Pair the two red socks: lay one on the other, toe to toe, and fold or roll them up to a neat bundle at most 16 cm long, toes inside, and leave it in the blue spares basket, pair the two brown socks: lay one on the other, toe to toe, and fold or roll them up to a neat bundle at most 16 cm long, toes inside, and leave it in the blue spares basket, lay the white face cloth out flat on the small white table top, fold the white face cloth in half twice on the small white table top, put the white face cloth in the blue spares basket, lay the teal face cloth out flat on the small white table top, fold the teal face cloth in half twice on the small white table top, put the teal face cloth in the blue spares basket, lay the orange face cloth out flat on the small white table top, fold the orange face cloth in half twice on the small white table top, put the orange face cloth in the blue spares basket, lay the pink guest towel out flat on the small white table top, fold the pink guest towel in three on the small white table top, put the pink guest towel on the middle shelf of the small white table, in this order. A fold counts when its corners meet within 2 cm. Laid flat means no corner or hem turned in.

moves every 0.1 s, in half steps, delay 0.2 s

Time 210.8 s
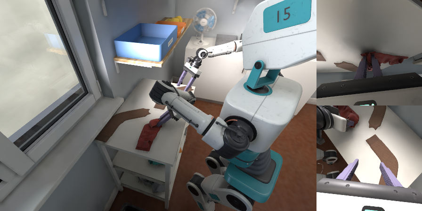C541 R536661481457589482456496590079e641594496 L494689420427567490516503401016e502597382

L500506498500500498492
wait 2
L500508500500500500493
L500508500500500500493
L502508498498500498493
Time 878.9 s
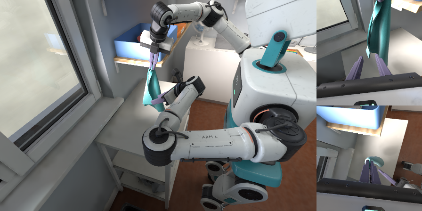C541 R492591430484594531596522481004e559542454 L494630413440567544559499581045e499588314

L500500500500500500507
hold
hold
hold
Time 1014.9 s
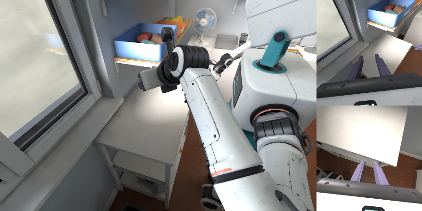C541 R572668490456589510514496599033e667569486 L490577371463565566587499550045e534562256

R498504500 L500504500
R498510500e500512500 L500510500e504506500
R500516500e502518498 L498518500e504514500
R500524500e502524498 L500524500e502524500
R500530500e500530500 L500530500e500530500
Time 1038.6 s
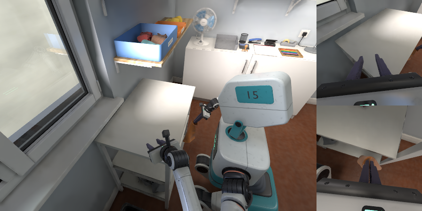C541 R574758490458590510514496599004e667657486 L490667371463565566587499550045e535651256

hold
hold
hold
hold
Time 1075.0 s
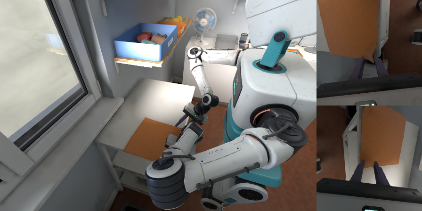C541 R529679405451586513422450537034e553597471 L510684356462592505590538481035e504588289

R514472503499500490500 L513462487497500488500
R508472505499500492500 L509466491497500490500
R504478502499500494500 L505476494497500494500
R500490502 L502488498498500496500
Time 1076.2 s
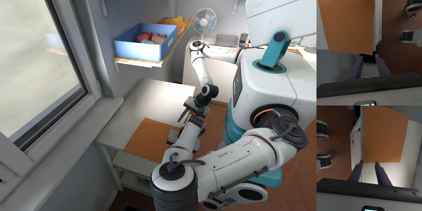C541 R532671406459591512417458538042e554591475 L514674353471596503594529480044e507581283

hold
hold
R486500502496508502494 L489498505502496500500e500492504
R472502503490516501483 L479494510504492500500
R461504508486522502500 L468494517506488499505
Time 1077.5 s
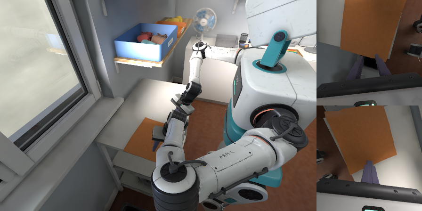C541 R512674412461592506441470575000e561596482 L497671363472595510596528503044e507580283

R458520518480530500500 L434496531519478494500e498510504
R456524515482530500500 L430502535519478492500e493516513
R456524515484528500500 L427506540521476490500e490518521
R463528512484524498500 L431512543522476486500e489520523
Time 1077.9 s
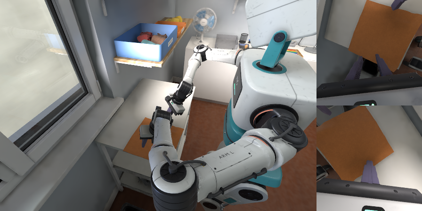C541 R503677417462592501460482590000e564601484 L483670370474595518595522522048e506581284

R471532511486522499500 L435514545522478486505
R479524508490516501500 L446510538517482488500
R489520505494510499500 L463510526511488491500
R494510501 L482506514506494497500
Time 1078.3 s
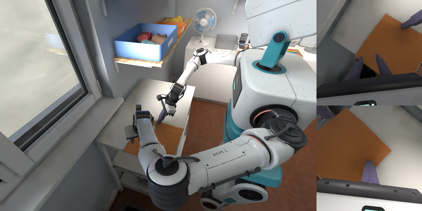C541 R494684420463593498479494597000e565606483 L468672380480594529591507541048e504586290

L494502503502498500505
L500500498500500500497
R502500500
L500500500
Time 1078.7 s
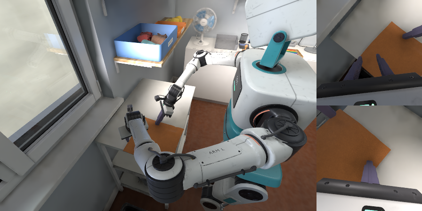C541 R492686421463593497483497598000e565608483 L463673384482593533589501546053e503589293

hold
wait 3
R500502500
hold
R500502500
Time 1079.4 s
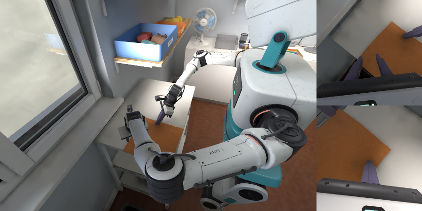C541 R493686421463593497483496598000e565608483 L463673384482593533589501546050e503589293

R500502500
R500504500
hold
R500502500
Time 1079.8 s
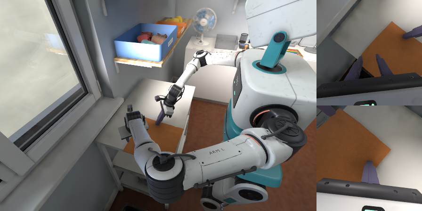C541 R493687421463593497483496598000e565608483 L463673384482593533589501546050e503589293

R500502504
R497502510
R495502513
R494502515
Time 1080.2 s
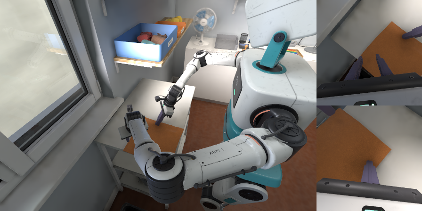C541 R493687421463593497483496598000e565608483 L463673384482593533589501546050e503589293

R496502516
R496502518
R494502515
R494502515
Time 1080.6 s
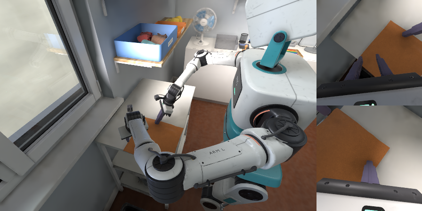C541 R492687424463593497483496598000e566608484 L463673384482593533589501546050e503589293

R497502512
hold
hold
hold
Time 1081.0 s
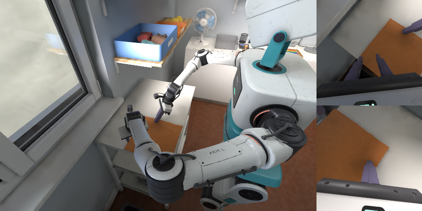C541 R491687427463593497483496598000e567607485 L463673384482593533589501546050e503589293

R498490502500500502514 L496506500
R496476504499498506526 L492512499
R483470506497494510500 L488518499
R471472509497490512540 L482520500
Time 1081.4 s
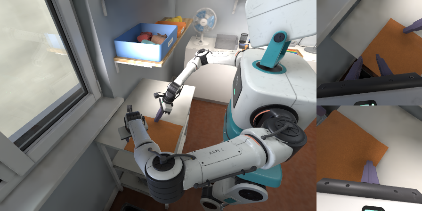C541 R490685428461592497482496598000e568606486 L462674384483593532589501546050e503589293

R460478516499490512540 L480520500
R456484519497490512534 L480518500
R454490519497488510500 L480516498
R454496517497488510500 L482518498
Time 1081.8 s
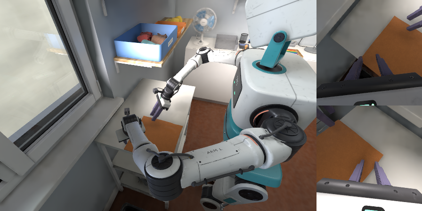C541 R484680430454589492476496597048e570605488 L458678384483593532589501546050e502591295

R454504513497488508500e494496495 L484522498
R461512512499488506500 L484524500
R469514509500490504500 L486520500
R481516506500494502500 L492514499
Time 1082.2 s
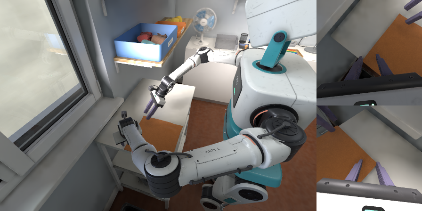C541 R474680434450586486468496595050e569605488 L454683383483593532589501546050e502594297

R490508503 L496506500
hold
hold
hold
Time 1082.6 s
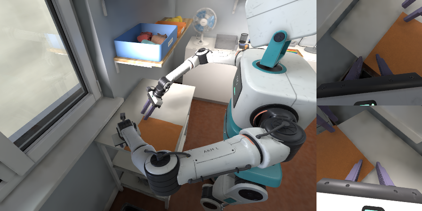C541 R471683435450585484464496593050e567606486 L453685384482593533589501546050e502596299

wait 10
R500504498 L502506500
R502510496500498500500 L502512500
R503514494 L504516500
R505514492 L504516502
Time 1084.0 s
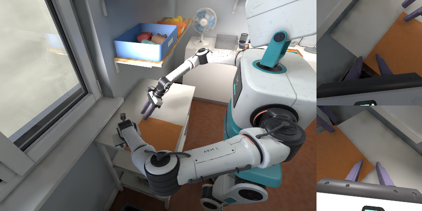C541 R471683435449585484464496593050e567606486 L453686383482593533589501546050e502596299

R505512492 L504512502
R504508496 L504508500
R502504498
L500502500
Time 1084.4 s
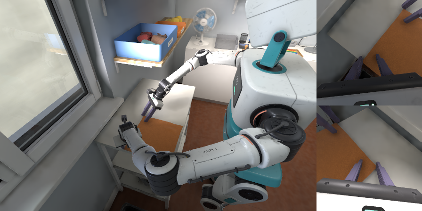C541 R472686434450585484463496593050e567608485 L454689384482593533589501546050e502598299

hold
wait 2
R500504500 L500504500
R498508500 L500508500
R500510500 L500510500
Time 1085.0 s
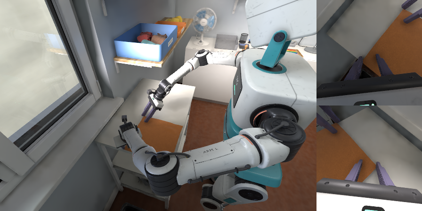C541 R472686433450585484463496593050e567608485 L454689384482593533589501546050e502598299

R500510500 L500510500
R500512500 L500510500
R502512500500500498493 L500512500500500500494
hold
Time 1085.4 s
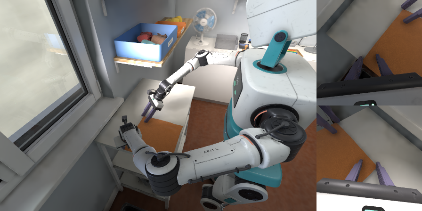C541 R472687433449585484463496593050e567608485 L454690384482593533589501546050e502599300

hold
hold
hold
R502514502
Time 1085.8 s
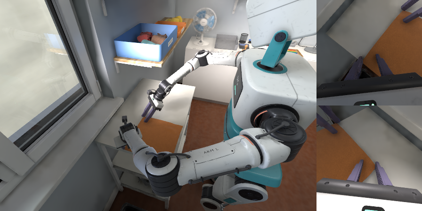C541 R472687433449584483463496593044e567609485 L454690384482593533589501546044e502599299

R502514502500500498494 L500510498498500500494
R502514498 L502512500
R504514498500502498493 L504512500498500500493
R505512494 L506512501
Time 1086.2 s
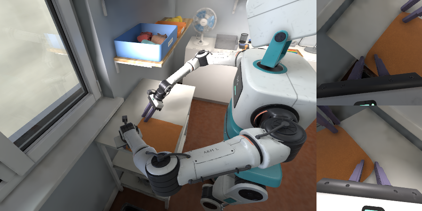C541 R471687433449584483463496593038e567609485 L454690384482593533589501546038e502599300

R506514497502500498494 L506512499498500500494
R507514495 L508512499
R506514497500500496493 L508512499498500498494
R507514495 L508512499
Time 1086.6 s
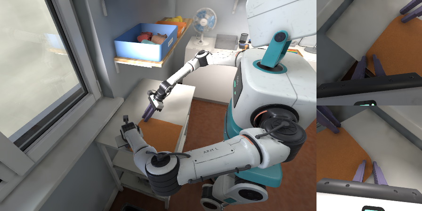C541 R472687432448584484464496593026e567609485 L455690385482592534589501546026e502599300

R506514497502500498494 L508512499498500500494
R507514493 L510512499
R507514495500500496494 L508514499498500498495
R509514493 L508514499
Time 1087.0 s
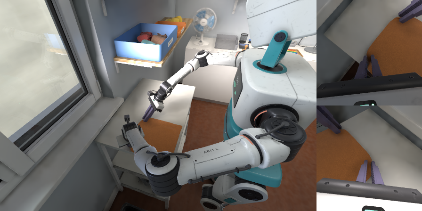C541 R472687431448584484464496593014e567609484 L457690386481592534589501546014e502599299

R507514493500500496497 L508514499498500498497
R509514493 L510514499
R509514493 L510512501
R507514493 L510514501
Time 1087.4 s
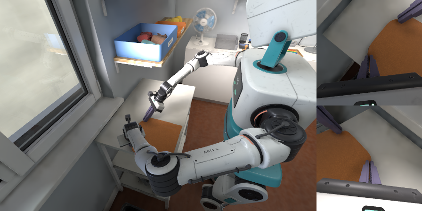C541 R473687429449584484464496593004e567609484 L458690386482592534589501546006e502599299

R507514493
R505514494500500498490 L508514499498502498508
hold
R504514498500500498504 L506514499498500498500
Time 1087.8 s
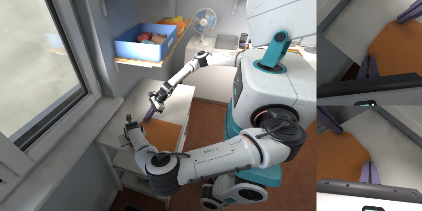C541 R473687428448584484464496593003e567610484 L458690386482592534589501546006e502598299

R498502500500500500500 L498502500500500500500
hold
hold
hold
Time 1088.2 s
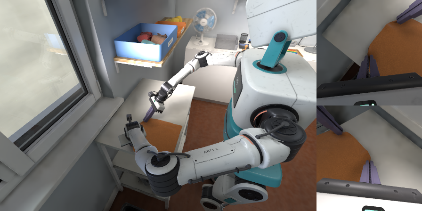C541 R473687428448584484464495593003e567610484 L459690387482592534589501546006e502598299

hold
R500504500500500500495 L500504500500500500490
hold
hold
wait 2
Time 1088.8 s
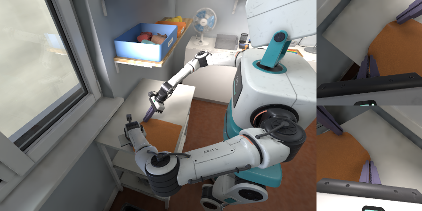C541 R473687428448584484464495593003e567610484 L458690387482592534589501546006e502598299

hold
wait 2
R504492500502498500500 L502492496498502498500
R508480499506496501500 L507480495
R512468497510494505500 L511468495498504500500
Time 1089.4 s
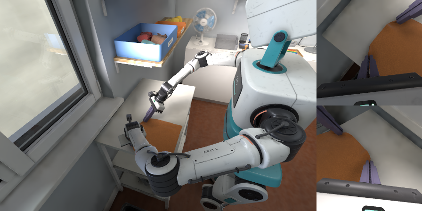C541 R473686428448584484464495593003e567610484 L459690387482592534589501545005e502598299

R517460496511494509500 L515462496498508500500
R519460494513494509500 L519462494500510500500
R517464492515492510500 L521464492500512500500
R517472492513494507500 L521470494500512498500
